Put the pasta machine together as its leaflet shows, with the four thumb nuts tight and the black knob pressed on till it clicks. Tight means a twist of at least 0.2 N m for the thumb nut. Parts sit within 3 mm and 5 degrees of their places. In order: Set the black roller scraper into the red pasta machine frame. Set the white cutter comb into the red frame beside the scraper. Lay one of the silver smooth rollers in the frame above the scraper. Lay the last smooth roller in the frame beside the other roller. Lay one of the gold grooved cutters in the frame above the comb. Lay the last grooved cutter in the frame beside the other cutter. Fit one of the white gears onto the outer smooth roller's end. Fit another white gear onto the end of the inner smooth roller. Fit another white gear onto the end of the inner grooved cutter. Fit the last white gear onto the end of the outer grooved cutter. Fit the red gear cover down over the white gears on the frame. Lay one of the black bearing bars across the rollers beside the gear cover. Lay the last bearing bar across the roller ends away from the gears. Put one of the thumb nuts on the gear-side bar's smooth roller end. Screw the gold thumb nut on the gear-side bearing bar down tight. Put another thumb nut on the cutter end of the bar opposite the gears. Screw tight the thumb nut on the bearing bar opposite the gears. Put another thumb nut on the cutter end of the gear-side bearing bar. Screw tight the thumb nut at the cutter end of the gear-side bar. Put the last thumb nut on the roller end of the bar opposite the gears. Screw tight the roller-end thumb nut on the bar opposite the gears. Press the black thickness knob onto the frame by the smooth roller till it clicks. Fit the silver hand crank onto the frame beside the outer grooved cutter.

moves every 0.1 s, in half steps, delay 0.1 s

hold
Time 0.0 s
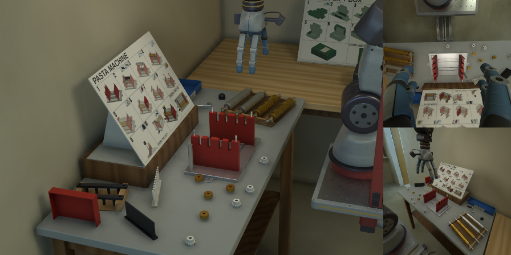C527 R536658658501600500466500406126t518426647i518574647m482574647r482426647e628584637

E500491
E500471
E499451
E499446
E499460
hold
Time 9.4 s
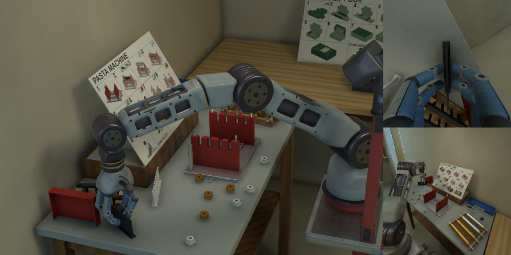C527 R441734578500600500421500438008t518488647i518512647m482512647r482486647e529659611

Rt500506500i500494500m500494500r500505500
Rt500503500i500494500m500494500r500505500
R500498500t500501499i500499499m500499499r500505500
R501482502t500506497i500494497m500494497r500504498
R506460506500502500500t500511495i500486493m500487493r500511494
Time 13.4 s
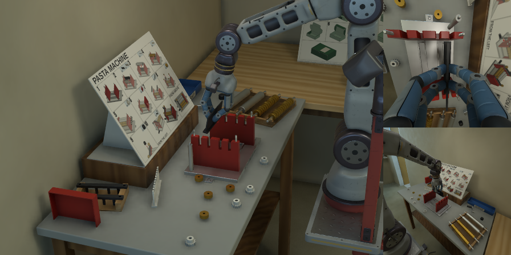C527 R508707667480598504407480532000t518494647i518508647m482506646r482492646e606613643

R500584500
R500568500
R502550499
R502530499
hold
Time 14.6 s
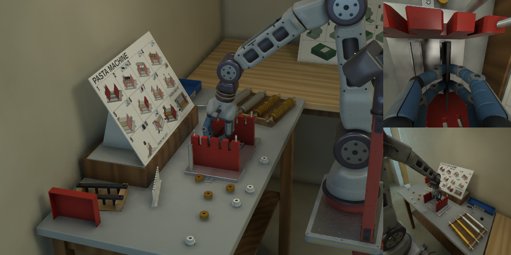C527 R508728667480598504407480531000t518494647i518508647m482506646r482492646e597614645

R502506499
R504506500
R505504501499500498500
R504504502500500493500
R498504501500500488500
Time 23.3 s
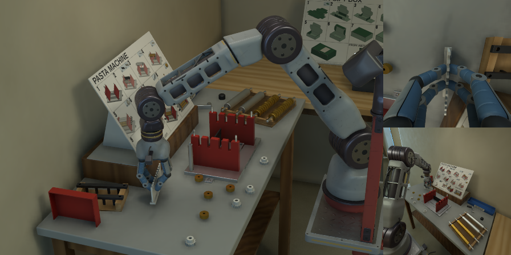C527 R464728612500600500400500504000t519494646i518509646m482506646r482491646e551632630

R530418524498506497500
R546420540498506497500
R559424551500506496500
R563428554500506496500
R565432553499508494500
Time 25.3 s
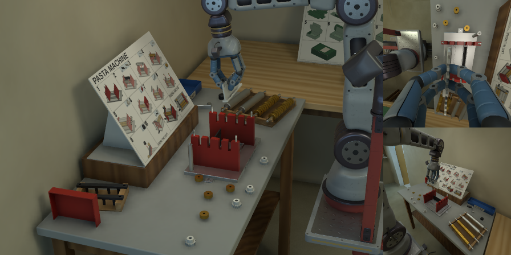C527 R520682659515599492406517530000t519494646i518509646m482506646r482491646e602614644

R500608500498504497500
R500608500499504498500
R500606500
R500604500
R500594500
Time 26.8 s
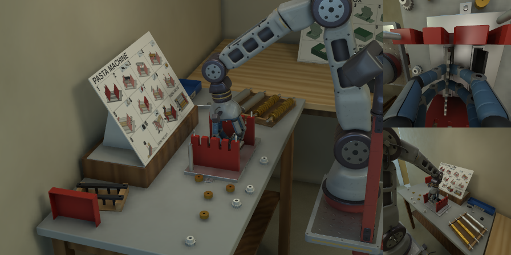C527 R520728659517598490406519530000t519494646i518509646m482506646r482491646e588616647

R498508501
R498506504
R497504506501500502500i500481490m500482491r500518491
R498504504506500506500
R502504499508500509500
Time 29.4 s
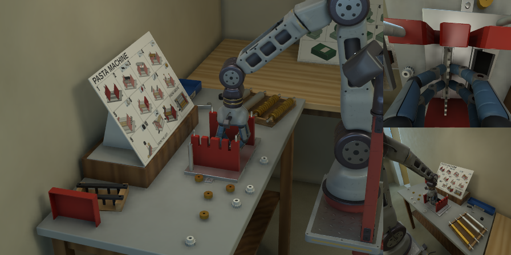C527 R521731659499600500404499527009t519489646i518513646m482511647r482487646e598614644

Rt500489500i500512500m500512500r500488501
Rt500492500m500509500
Ri500504500
Rm500503500r500499500
Rr500501500
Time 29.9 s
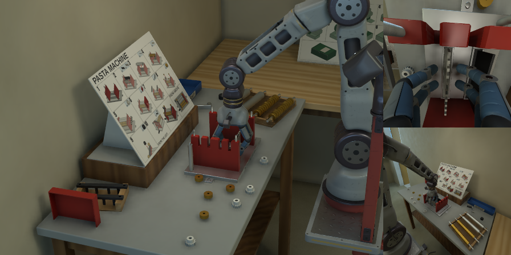C527 R521731659499600500404499527036t519474646i518526646m482525646r482473647e598614644

R500490500r500501500
R500472500
R501448502
R502428508
R506416522499504498500
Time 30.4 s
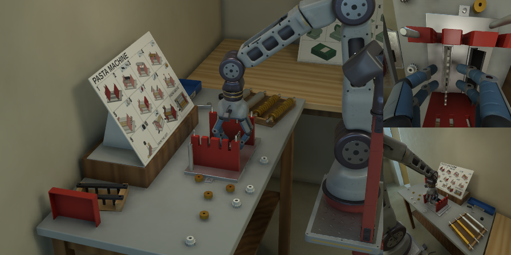C527 R521721660499600500404499527036t519474646i518526646m482526646r482474647e604614643

R510416541499506498500
R513420559502508499500
R515426570502508499500
R519442581502510499500
R521460592500510500500
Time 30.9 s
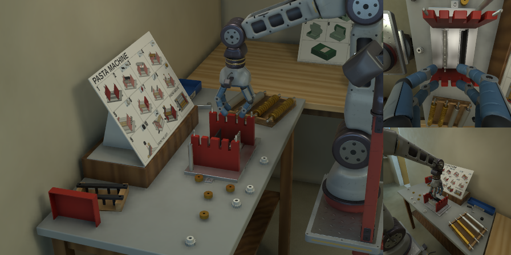C527 R525701675499600500406499533036t519474646i518526646m482526646r482474647e610613642

R522480598502510499500
R523498600501510497500
R523514600502510499500
R523526600502510499500
R520532599502508499500
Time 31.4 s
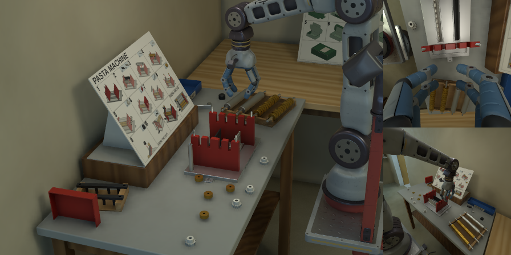C527 R530700698499600499409500541036t519474646i518526646m482526646r482474647e606614645

R522534598502508499500
R521534596502510499500
R521534596502510499500
R521536596502508499500
R522534598503508501500
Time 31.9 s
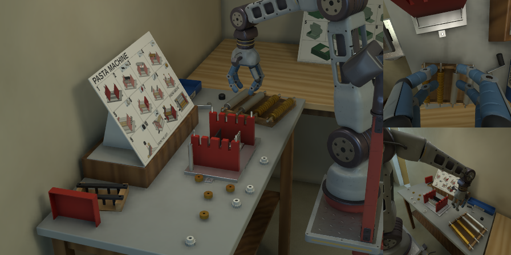C527 R536710726500600499413500549036t519474646i518526646m482526646r482474647e595616659

R524534597502508499500
R524534597502508499500
R519538586502508499500
R514542568502506499500
R508542542502504499500
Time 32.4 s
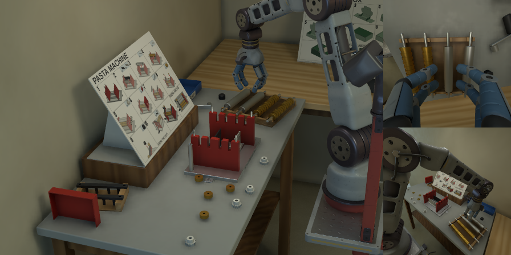C527 R541718747500600499416501554036t519474646i518526646m482526646r482474647e590620673

R505536520
R502524503
R500510500
hold
hold
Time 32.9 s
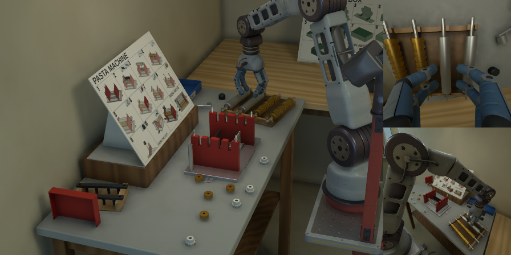C527 R542725751500600500417500555036t519474646i518526646m482526646r482474647e587623678

R500502500
R502506499
R501510497
R502510496
R502512496
R502510496501498502500
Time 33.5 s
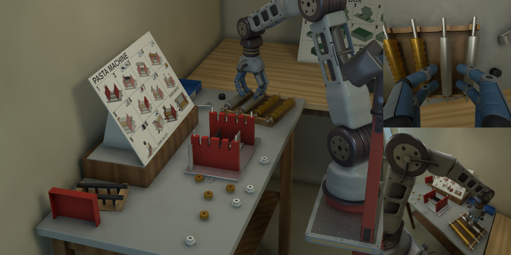C527 R542727751500600500417500555036t519474646i518526646m482526646r482474647e587623679

R501512497
R502510499
R500512500
R499512498
R499514498
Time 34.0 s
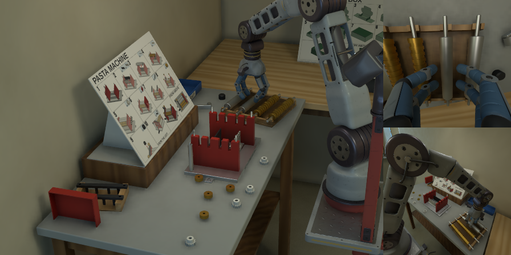C527 R543730750500600501416499555036t519474646i518526646m482526646r482474647e587623679

R502512499
R502512499
R500510500
R500512500
R500512500
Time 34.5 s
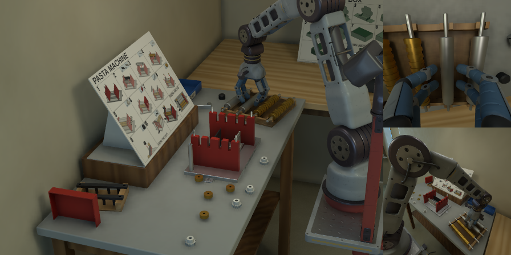C527 R543733750500600500416500555036t519474646i518526646m482526646r482474647e587623680

R500510500
R500506500
hold
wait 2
Rt500503500i500497500m500497500r500504500
Rt500504500i500495500m500496500r500505500
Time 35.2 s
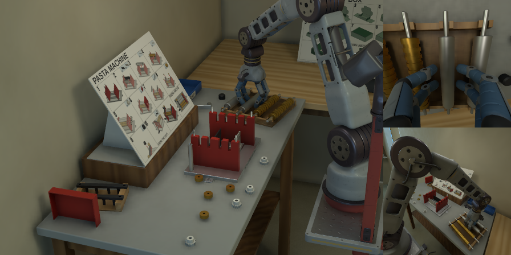C527 R543735750500600501416500555036t519474646i518526646m482526646r482474647e586624681

Rt500504500m500496500r500505500
Rt500504500i500495500m500496500r500505500
Rt500504500i500495500m500496500r500505500
Rt500504500i500501500m500499500r500505500
Rt500504499i500493498m500494498r500507498
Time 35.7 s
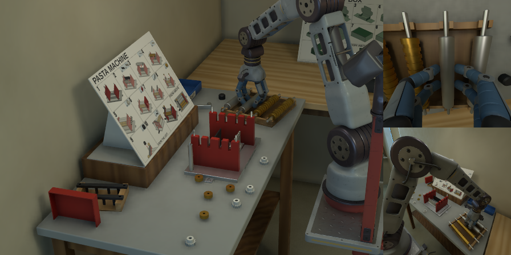C527 R543735750500600500416500555025t519480647i518521647m482521647r482480647e586624681

Rt500512495i500480492m500481493r500519492
Rt500519491i500469486m500470486r500530485
Rt500521490i500468484m500468484r500532483
Rm500469485
Rr500531484
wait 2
R500486500
R500468500
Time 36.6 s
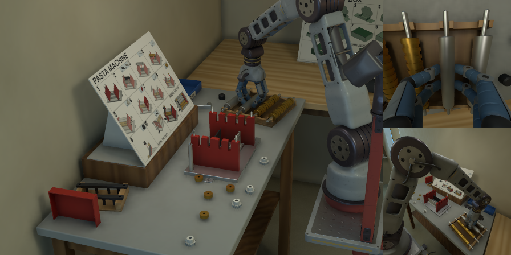C527 R543734750500600500416500555021t519482646i518519646m482519646r482482646e586624680

R494446490500498500500
R488430475
R476430451500496500500
R467442431500494500500
R458454416499494498500
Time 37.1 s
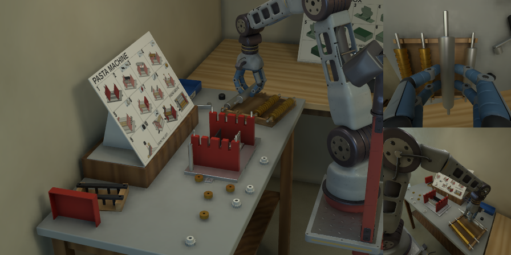C527 R538719741500600501415499552021t519482646i518519646m482519646r482482646e590619670

R458458411498494501500
R458458411498494501500
R459458413498494501500
R456458412500492500500
R456456412500492500500
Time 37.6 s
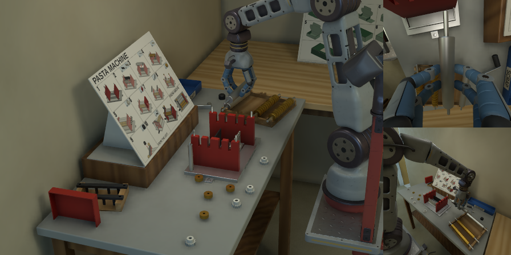C527 R527709718500600501412500547021t519482646i518519646m482519646r482482646e594616657

R458458411498494501500
R459458413498494501500
R458460411498492501500
R455464410498492501500
R454472409498494501500
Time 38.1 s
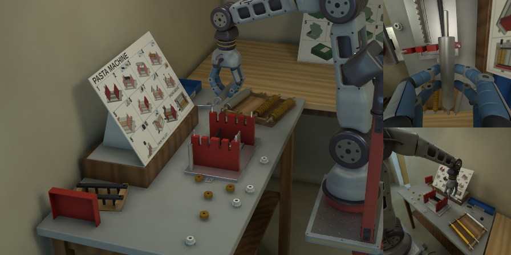C527 R517699697500600501409500542021t519482646i518519646m482519646r482482646e597615650

R455482406497494499500
R455498406498492501500
R456514408498492501500
R462532423
R471546443500496500500
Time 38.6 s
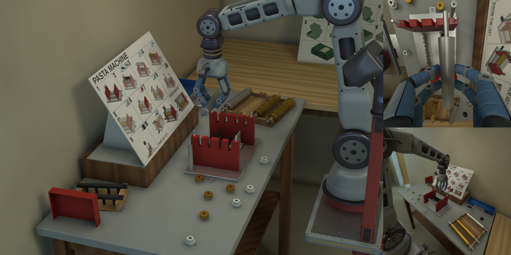C527 R505700671500600500407500536021t519482646i518519646m482519646r482482646e594615646

R483548466
R491540484498498501500
R498524497
hold
hold
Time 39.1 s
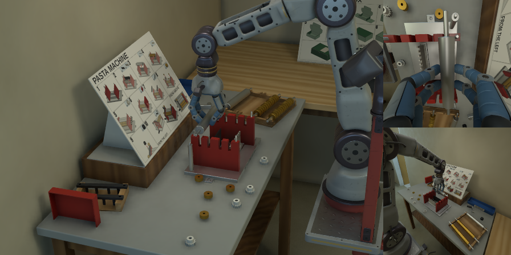C527 R503709667500600500406500534021t519482646i518519646m482519646r482482646e590615646

hold
R501498502
R503500505
R504502507
R505502509
R504504507
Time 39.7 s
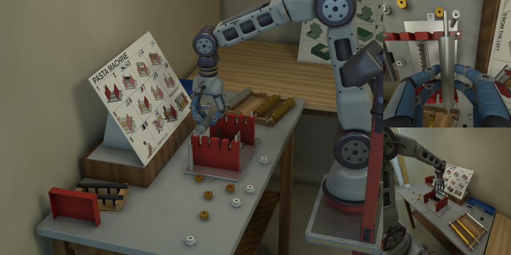C527 R503709668500600500406500534021t519482646i518519646m482519646r482482646e590615647

R502506503
R500508500
R500508500
R500510500
R500510500
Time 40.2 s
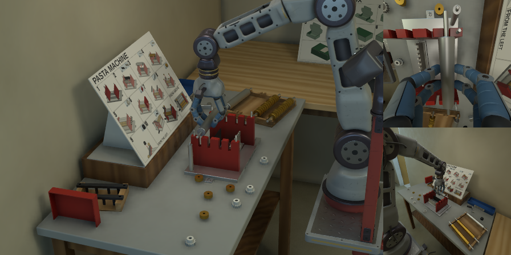C527 R504712668500600500406500534021t519482646i518519646m482519646r482482646e590616647

R500510500
R500510500
R500510500
R500510500
R500510500
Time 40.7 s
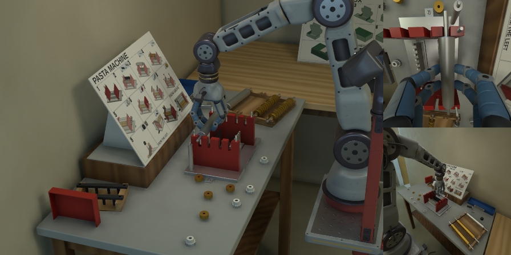C527 R504714668500600500406500534021t519482646i518519646m482519646r482482646e589616647

R500510500
R500510500
R500510500
R500510500
R500508500
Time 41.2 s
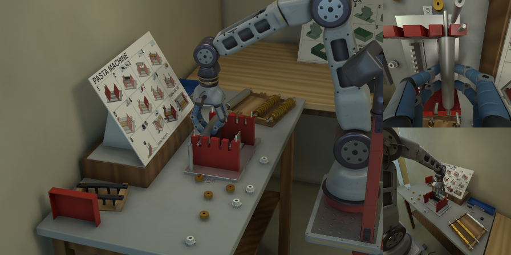C527 R504718668500600500406500534021t519482646i518519646m482519646r482482646e587616647

R500510500
R500510500
R500510500
R500508500
R500508500
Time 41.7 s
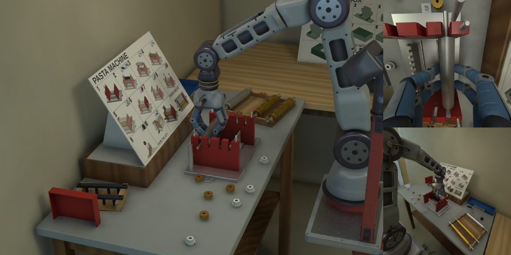C527 R504720668500600500406500535021t519482646i518519646m482519646r482482646e586616648

R500508500
R500498500
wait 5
R500500500t500512495i500480493m500481493r500520492
Rt500502499i500496499m500496499r500504499
Rt500499500i500501500m500501500r500499500
hold
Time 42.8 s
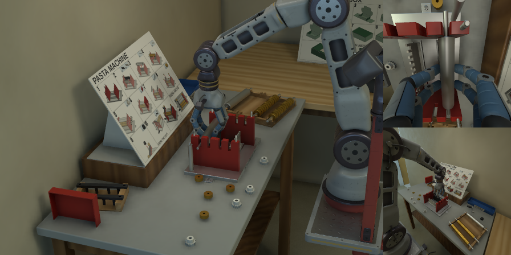C527 R504720668500600500406500535025t519480646i518521646m482521646r482480647e586616648

hold
Rt500499500i500500499m500501500r500500499
Rt500496500i500503500m500503500r500497500
Rt500496500i500504500m500504500r500496500
Rm500502500
Rm500501500r500497500
R500494500t500499500r500498500
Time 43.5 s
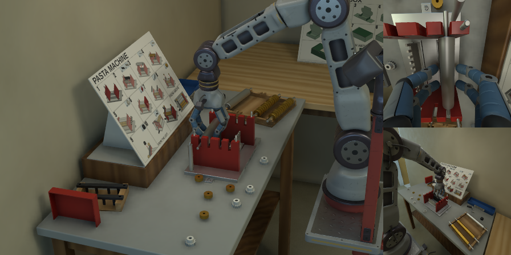C527 R504720668500600500406500534033t519476646i518525646m482525646r482476646e586616648

R501476502m500501500
R504454507500502500500r500499500
R507436519t500499500
R511428540500504500500
R517432562501506497500
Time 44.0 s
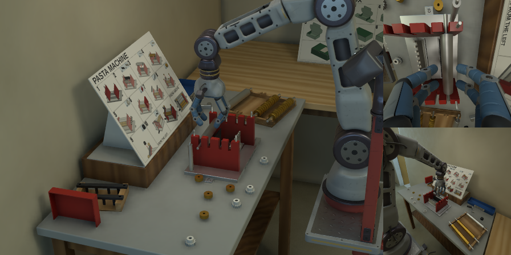C527 R505710671499600500406500535035t519475646i518526646m482526646r482475646e590616647

R523444579501506497500
R527462591500506500500
R529480599500508500500
R530498600502508499500
R529512599502508499500
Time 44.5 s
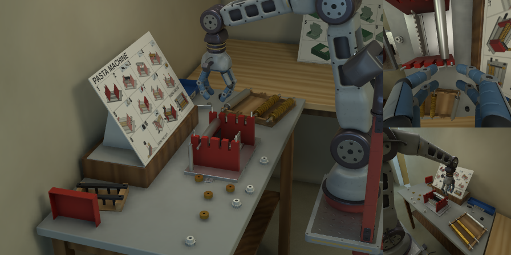C527 R511700693500600499409500541035t519474646i518526646m482526646r482474646e593615650

R529520599502508499500
R529528599502506499500
R528530597502506499500
R528530597502508499500
R530532596502508499500
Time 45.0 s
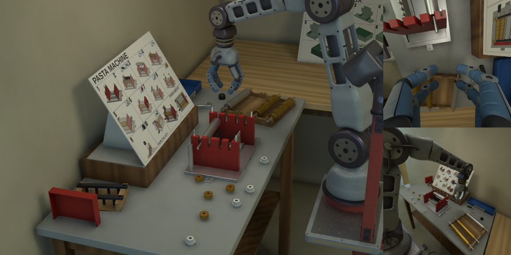C527 R519706719500600499412501547035t519474646i518526646m482526646r482474646e589617659

R530532596502506499500
R528532597502506499500
R528532597500506500500
R530532596501508502500
R528534588503506501500
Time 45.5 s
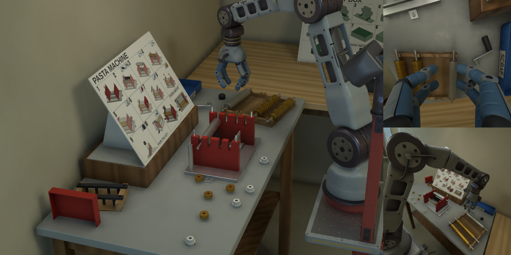C527 R527715747500600499415501553035t519474646i518526646m482526646r482474646e583623677

R521540573502504499500
R516542551502504499500
R509538527
R502528508
hold
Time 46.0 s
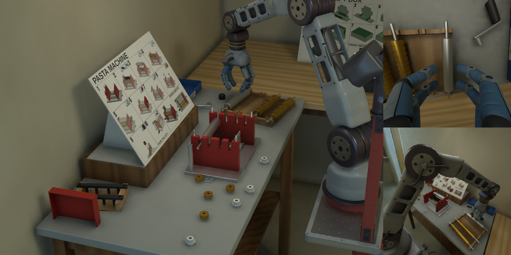C527 R530724758500600500417500555035t519474646i518526646m482526646r482474646e580628685

R500504500
hold
hold
R500512500
R500524500500498500500
R500536500
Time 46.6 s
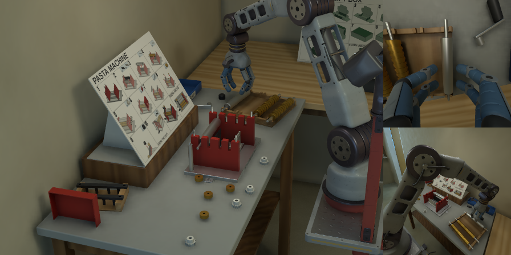C527 R530726758500600500417500555035t519474646i518526646m482526646r482474646e580628686

R500540500
R500536500
R500524500
R500510500
R500504500
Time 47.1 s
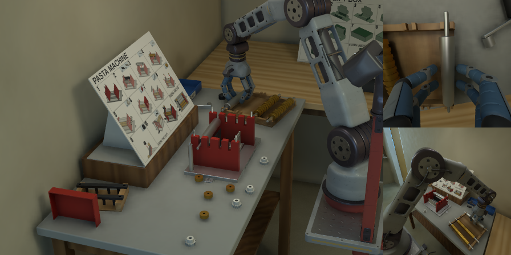C527 R530734758500600500416500555035t519474646i518526646m482526646r482474646e578630688

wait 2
Rt500502500i500497500m500497500r500503500
Rt500504500i500496500m500496500r500505500
Rm500496500
Rt500504500i500496500m500496500r500504500
Rt500504500i500496500m500496500r500504500
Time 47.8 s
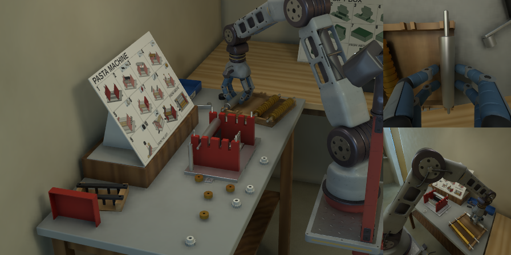C527 R530735758500600500416500555028t519478646i518522646m482522646r482479646e578630688

Ri500501500m500501500r500504500
Rt500499500i500499500m500499500r500501500
Rt500507498i500487496m500487496r500512496
Rt500516494i500475490m500475490r500523490
Rt500521490i500468484m500468484r500532483
Ri500469485m500469485r500531484
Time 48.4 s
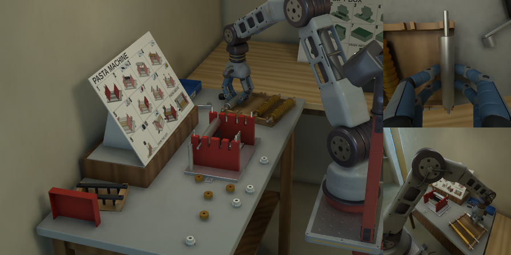C527 R530735758500600500416500555022t519482646i518520646m482520646r482482646e578630688

Rt500520491
Rr500530485
hold
R499488498
R499468498
R499444491501500502500
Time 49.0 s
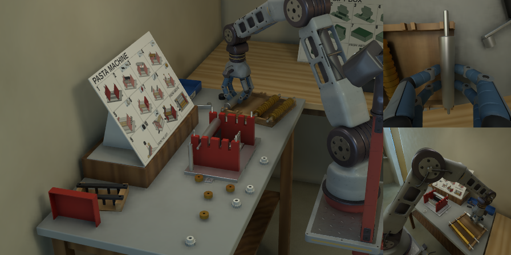C527 R530733758500600500416500555021t519482645i518520646m482520646r482482646e578630688

R496428477503498505500
R492420454503496510500
R486424432505494513500
R483432415506494515500
R483442406507494517500
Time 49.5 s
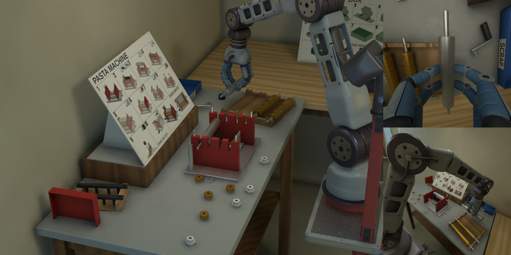C527 R527714745491600504415491551021t519482645i518520646m482520646r482482646e587620671

R482450402507494517500
R480456398507494517500
R479462396507492517500
R481464395507492517500
R481468395507494517500
